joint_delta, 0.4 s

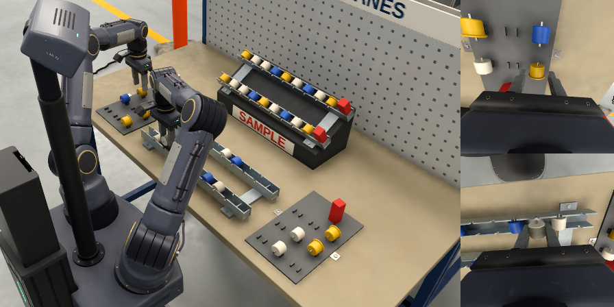R joints -34 47 30 82 -33 77 73, 355 142 72, 0 0 -100, -1 100 0, 31. L joints 19 27 -11 68 -13 75 -26, 480 485 62, 0 0 -100, -1 100 0, 46. Torso joints 430. Base. Camera -319 -851 1025, 53 55 -65, 74 -67 4

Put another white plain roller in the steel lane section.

R503505496510497486502469 L500501500499500500500500 B500500500
